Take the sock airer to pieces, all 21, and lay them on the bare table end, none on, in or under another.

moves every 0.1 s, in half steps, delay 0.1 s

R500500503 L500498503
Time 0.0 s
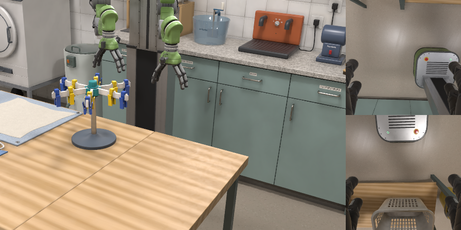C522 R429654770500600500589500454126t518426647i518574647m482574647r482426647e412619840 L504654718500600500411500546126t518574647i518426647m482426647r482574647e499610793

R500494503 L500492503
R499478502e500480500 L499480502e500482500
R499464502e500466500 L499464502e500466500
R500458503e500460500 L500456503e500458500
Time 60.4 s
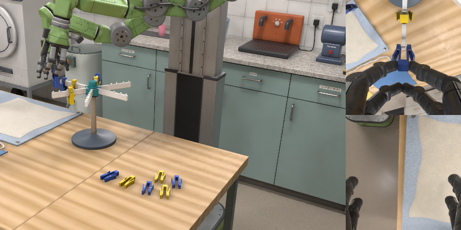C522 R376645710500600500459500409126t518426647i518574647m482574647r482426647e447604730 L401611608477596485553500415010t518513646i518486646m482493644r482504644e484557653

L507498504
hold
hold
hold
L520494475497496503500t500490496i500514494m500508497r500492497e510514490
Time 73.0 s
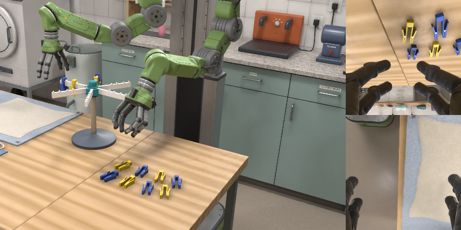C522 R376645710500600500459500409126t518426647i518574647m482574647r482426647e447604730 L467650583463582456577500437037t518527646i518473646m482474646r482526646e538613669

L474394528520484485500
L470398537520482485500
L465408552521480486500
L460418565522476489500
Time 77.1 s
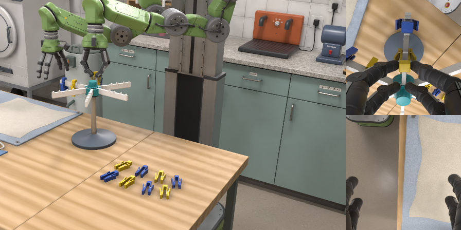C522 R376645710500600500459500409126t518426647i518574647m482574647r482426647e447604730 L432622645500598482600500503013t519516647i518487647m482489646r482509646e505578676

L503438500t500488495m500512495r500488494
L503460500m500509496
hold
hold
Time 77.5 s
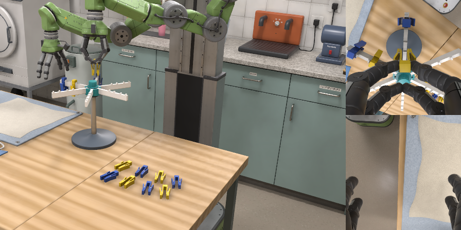C522 R376645710500600500459500409126t518426647i518574647m482574647r482426647e447604730 L432612645500598482600500503010t519515646i518489646m482493644r482505644e504571676

hold
L504498501
L514492489t500491497i500513495m500506498r500494498
L534484468496498499500t500492497i500511495m500504498r500496498
L551476446493498499500t500493498i500510497m500503499r500497499
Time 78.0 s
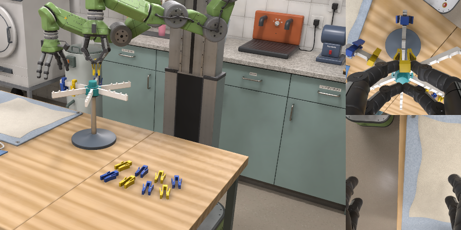C522 R376645710501600500459500409126t518426647i518574647m482574647r482426647e447604730 L434611643500598482600500503011t519515646i518488646m482493644r482505644e505571675

L566472432490498500500i500509497m500502499r500498499
L573474426490498500500t500494498i500508497m500501500e537512483
Re497500500 L575478424488496498500e534520481
L575484424488496498500t500495498i500508497m500501500r500499500
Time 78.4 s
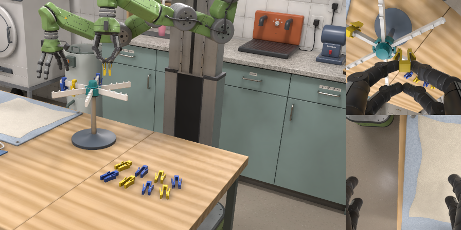C522 R376645710501600500459500409126t518426647i518574647m482574647r482426647e447604730 L449606626501597474600501505011t519515647i518488646m482492644r482506644e515574671

L576492425488496498500
L578502427488498498500i500507497
L581512429487498497500
L581520432487496497500m500501499
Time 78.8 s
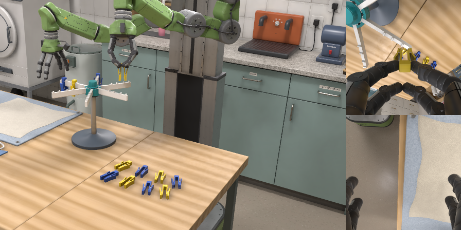C522 R376645710501600500459500409126t518426647i518574647m482574647r482426647e447604730 L463605611502595467600501506012t519515647i518488646m482492645r482506645e521578669

L581528432487496497500
L580538436488498498500
L578544439487498500500
L577552444486496499500
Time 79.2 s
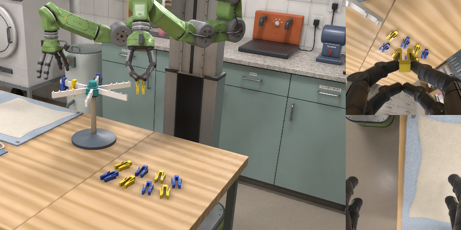C522 R376645710501600500459500409126t518426647i518574647m482574647r482426647e447604730 L482614595503591459600500509012t519515646i518488646m482492644r482506645e532590668

L576558448487496497500
L573562451488498498500
L572564450488498498500
L570564452488498498500
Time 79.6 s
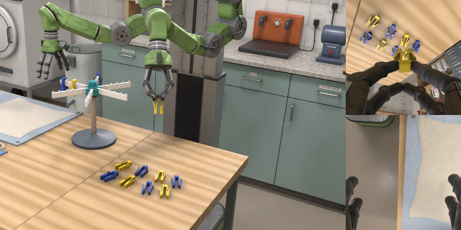C522 R376645710500600500459500409126t518426647i518574647m482574647r482426647e447604730 L498627584506587452599500511012t519515646i518488646m482492644r482506645e540599670

L570564452487498500500
L572564453487498500500
L572564453488498498500
L572566450488496498500
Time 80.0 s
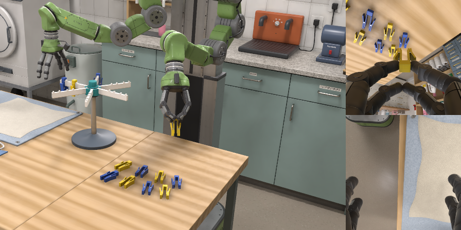C522 R376645710500600500459500409126t518426647i518574647m482574647r482426647e447604730 L511639574507584446599500512012t519515646i518488646m482492644r482506645e544605672

L572564450487496500500
L570564452487498500500
L570564452487498497500
L570566452487498497500i500507498r500499499
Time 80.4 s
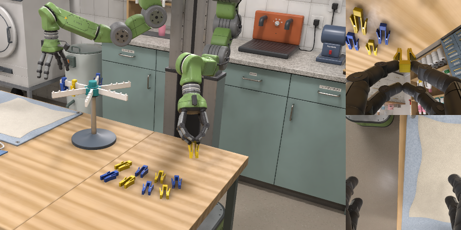C522 R376645710500600500459500409126t518426647i518574647m482574647r482426647e447604730 L528654562509579439599500514012t519515646i518488646m482492644r482506645e549612672

L569564453487498500500
L550562479490498500500
L519558524
L497556554
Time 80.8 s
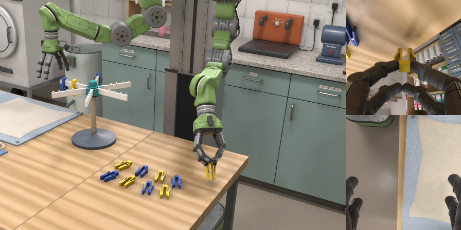C522 R376645710500600500459500409126t518426647i518574647m482574647r482426647e447604730 L538668557511575434599500515012t519515646i518488647m482492644r482506644e551616673

L489552561
L492550548
L496546527
L498532512
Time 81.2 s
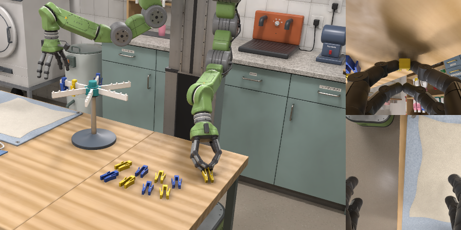C522 R376645710500600500459500409126t518426647i518574647m482574647r482426647e447604730 L537677567511574434599500516012t519515646i518488647m482492644r482506644e553618680

hold
hold
hold
L503500503t500497499i500505498m500501500
L502498501t500499499i500502499m500501500r500499500
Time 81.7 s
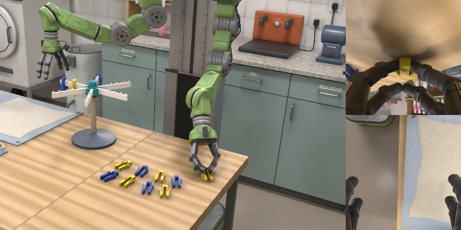C522 R376645710500600500459500409126t518426647i518574647m482574647r482426647e447604730 L536680568511574434599500516011t519515646i518488647m482492644r482506644e553618681

L502492501t500501500i500500499m500499500r500501500
L502482501i500499500r500502500
L497458503t500501500i500498500m500498500r500502500
L490438510502500501500t500502500i500498500m500497500r500503500
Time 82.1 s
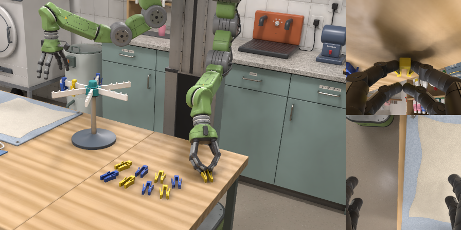C522 R376645710500600500459500409126t518426647i518574647m482574647r482426647e447604730 L536677568511574434599500516014t519517646i518486646m482491644r482507644e553618682

L471426523504502501500t500505500i500493500m500493501r500508501
L450424536509502502500t500511500i500488500m500486502r500516502
L434428547512502502500t500508500i500489500m500486502r500515502
L427434552512502502500r500511501
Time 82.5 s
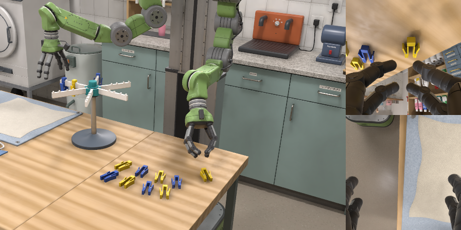C522 R376645710500600500459500409126t518426647i518574647m482574647r482426647e447604730 L530663572509576436599500515027t519523647i518480647m482484645r482515645e553615684

L425438555512502502500
L425438555513502503500m500497500r500503500
L425438555514504501500
L425438555514504501500
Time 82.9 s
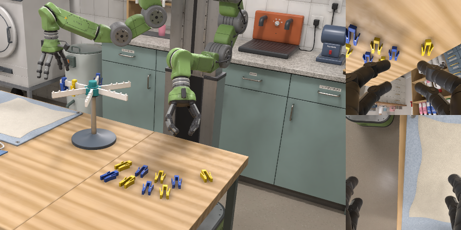C522 R376645710500600500459500409126t518426647i518574647m482574647r482426647e447604730 L512648585507582443599500513038t519527647i518473647m482474646r482526646e550609683

L423438553513502503500
L423436553513502503500
L425438555514504501500
L423440556513504500500
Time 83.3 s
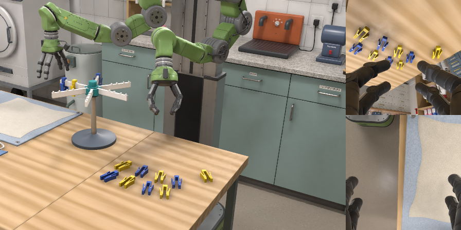C522 R376645710500600500459500409126t518426647i518574647m482574647r482426647e447604730 L498637595505586449599500511038t519527647i518473647m482473646r482527646e546605680

L424444559513504500500
L421446562514502501500
L421454565514502501500e449466487
L422460568513504503500e445472489
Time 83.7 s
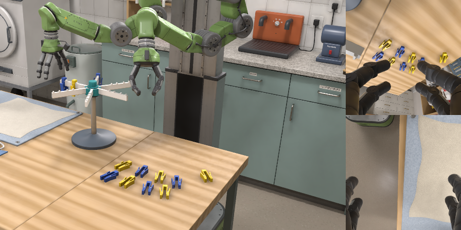C522 R376645710500600500459500409126t518426647i518574647m482574647r482426647e447604730 L481625608504590457600499509038t519527647i518473647m482473646r482527646e537596677

Re500502500 L421468572513504503500e450462495
L421474575514502501500
L421484578514502501500
L424490580514504501500
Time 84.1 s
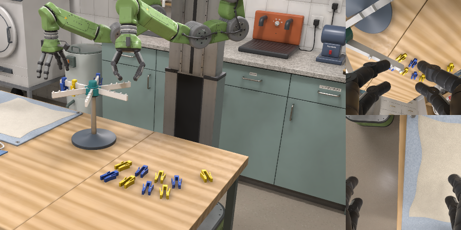C522 R376645710500600500459500409126t518426647i518574647m482574647r482426647e447604730 L461618625503594466600499507038t519527647i518473647m482473646r482527646e524586676

L426496581514504501500
L429504581513504503500
L429512584513504503500
L430516582513502503500
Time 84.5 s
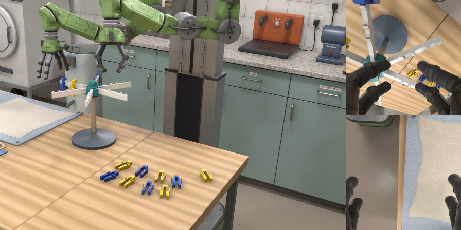C522 R376645710500600500459500409126t518426647i518574647m482574647r482426647e447604730 L445618643502597475600499504038t519527647i518473647m482473646r482527646e514580679

L441516573512502502500
L455514559510502503500
L475508534
hold
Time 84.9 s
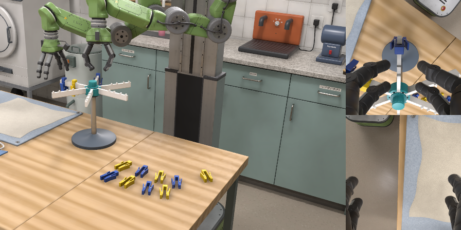C522 R376645710500600500459500409126t518426647i518574647m482574647r482426647e447604730 L433622657501598482600499503038t519527647i518473647m482473646r482527646e506577681

hold
L504498501
hold
hold
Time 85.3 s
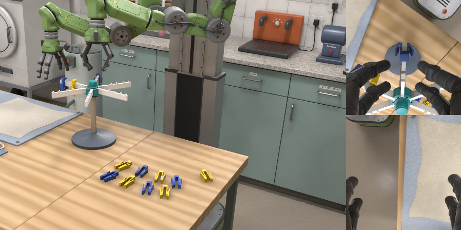C522 R376645710500600500459500409126t518426647i518574647m482574647r482426647e447604730 L433622657501599483600500503038t519527647i518473647m482473646r482527646e507577681

L502498501
L502494501
hold
hold
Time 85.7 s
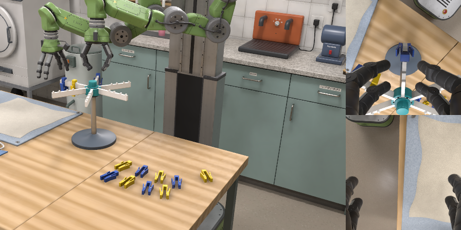C522 R376645710501600500459500409126t518426647i518574647m482574647r482426647e447604730 L432621657500599483600500503038t519527647i518473647m482473646r482527646e506577681

hold
L506522499500502500500t500496500i500504500m500504500r500496500
L508544499t500495500i500505500
L507542501t500495500i500505500m500504500r500496500
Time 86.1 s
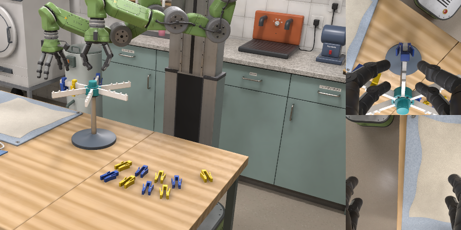C522 R376645710500600500459500409126t518426647i518574647m482574647r482426647e447604730 L432623657500599483600500502036t519526647i518474647m482474646r482526646e507578681

L504526501t500495500i500505500m500504500r500496500
Lt500495500i500505500m500504500r500496500
L504502501t500495500i500505500m500504500r500496500
Lt500495500i500505500m500504500r500496500
